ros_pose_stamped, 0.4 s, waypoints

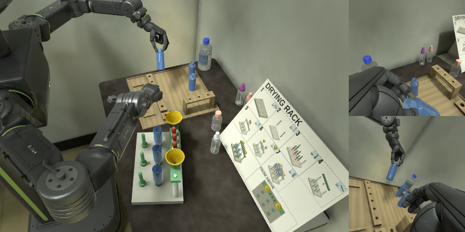R 456 -87 201, 8 35 -93, 62 72 32, 46, tips 12 10 104, 20 68 105, 5 69 106, -8 34 55, -18 33 50. L 555 202 200, -8 -60 -80, -100 2 8, 12, tips 13 -26 104, 20 -50 105, 6 -53 105, -8 -36 48, -18 -34 44. Base. Camera 383 -762 875, 15 65 -75, 97 -24 -1
right_pose: {position: {x: 0.4559, y: -0.0866, z: 0.2014}, orientation: {x: -0.331, y: -0.926, z: -0.181, w: 0.019}}
right_gripper: {position: 0.0462}
right_thumb: {thumb_x: 0.0122, thumb_y: 0.0095, thumb_z: 0.1045}
right_index: {index_x: 0.0204, index_y: 0.0681, index_z: 0.1055}
right_middle: {middle_x: 0.0049, middle_y: 0.0686, middle_z: 0.1058}
right_ring: {ring_x: -0.0082, ring_y: 0.0336, ring_z: 0.0555}
right_little: {little_x: -0.0178, little_y: 0.0327, little_z: 0.0497}
left_pose: {position: {x: 0.5549, y: 0.2018, z: 0.2003}, orientation: {x: 0.672, y: -0.669, z: 0.193, w: 0.254}}
left_gripper: {position: 0.0124}
left_thumb: {thumb_x: 0.0126, thumb_y: -0.0264, thumb_z: 0.1044}
left_index: {index_x: 0.0196, index_y: -0.0502, index_z: 0.1053}
left_middle: {middle_x: 0.0056, middle_y: -0.0527, middle_z: 0.1047}
left_ring: {ring_x: -0.0084, ring_y: -0.0355, ring_z: 0.0483}
left_little: {little_x: -0.0184, little_y: -0.0343, little_z: 0.0441}
base: {forward: 0.0000, left: 0.0000, turn_left: 0.000}

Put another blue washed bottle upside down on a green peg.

right_pose: {position: {x: 0.4660, y: -0.0601, z: 0.2116}, orientation: {x: -0.409, y: -0.864, z: -0.265, w: 0.125}}
right_gripper: {position: 0.0466}
right_thumb: {thumb_x: 0.0123, thumb_y: 0.0096, thumb_z: 0.1045}
right_index: {index_x: 0.0204, index_y: 0.0682, index_z: 0.1055}
right_ring: {ring_x: -0.0082, ring_y: 0.0335, ring_z: 0.0555}
right_little: {little_x: -0.0172, little_y: 0.0329, little_z: 0.0488}
left_pose: {position: {x: 0.5513, y: 0.1839, z: 0.2016}, orientation: {x: 0.642, y: -0.618, z: 0.276, w: 0.361}}
left_gripper: {position: 0.0000}
left_thumb: {thumb_x: 0.0136, thumb_y: -0.0334, thumb_z: 0.1025}
left_index: {index_x: 0.0188, index_y: -0.0459, index_z: 0.1039}
left_middle: {middle_x: 0.0054, middle_y: -0.0501, middle_z: 0.1038}
left_ring: {ring_x: -0.0085, ring_y: -0.0356, ring_z: 0.0480}
left_little: {little_x: -0.0181, little_y: -0.0343, little_z: 0.0442}
base: {forward: 0.0000, left: -0.0001, turn_left: 0.000}
